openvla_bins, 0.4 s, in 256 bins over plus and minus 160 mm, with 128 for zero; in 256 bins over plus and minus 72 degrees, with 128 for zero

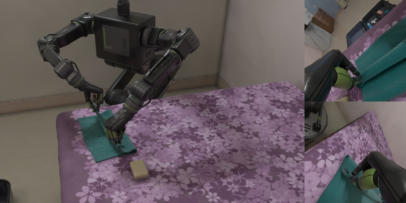R -243 32 1444, 12 96 26, 92 -21 34, 0, tips 14 38 125, 16 53 126, 6 45 63, -10 43 56, -22 42 51. L -138 152 1255, 0 92 39, 91 -16 37, 0, tips 15 -34 125, 17 -48 125, 6 -45 63, -10 -43 56, -22 -42 51. Camera 861, 1 -84 -54

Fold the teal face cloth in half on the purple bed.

103 144 125 128 128 128 0 128 128 128 128 128 128 128 128 128 128 128 128 128 128 128 105 144 126 125 128 128 0 128 128 128 128 128 128 128 128 128 128 128 128 128 128 128
